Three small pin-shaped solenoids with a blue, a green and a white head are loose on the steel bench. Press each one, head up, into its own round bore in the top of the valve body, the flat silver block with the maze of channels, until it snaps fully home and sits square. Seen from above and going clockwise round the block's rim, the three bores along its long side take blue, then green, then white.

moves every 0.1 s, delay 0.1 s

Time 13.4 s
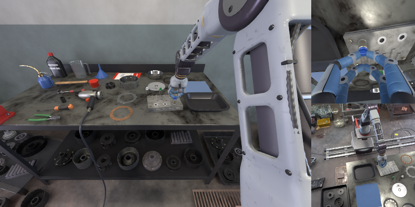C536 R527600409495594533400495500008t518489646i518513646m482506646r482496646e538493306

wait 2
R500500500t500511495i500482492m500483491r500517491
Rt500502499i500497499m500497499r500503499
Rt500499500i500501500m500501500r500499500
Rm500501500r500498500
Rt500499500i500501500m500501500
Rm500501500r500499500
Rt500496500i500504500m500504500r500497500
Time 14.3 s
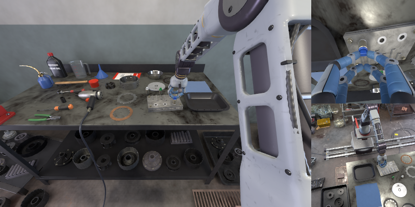C536 R527599409495594533400495500013t518487646i518516647m482508646r482493647e538493307

Rt500494500m500507500r500493500
Rm500507500r500491500
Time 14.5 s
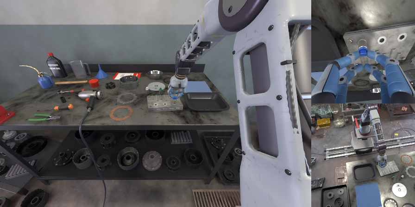C536 R527599409495594533400495500016t518485646i518517647m482510646r482492647e538493307

Rt500498500i500501500m500506500
R500498500t500499500i500501500m500505500r500494500
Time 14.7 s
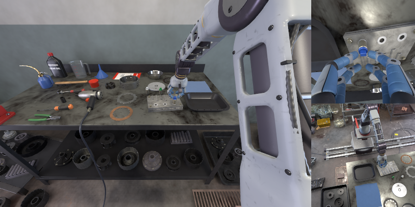C536 R527600409495594533400495500022t518481646i518519647m482514646r482486646e538493307

R500492499t500496500i500504500m500507500r500493500
R499485501501500500500t500497500
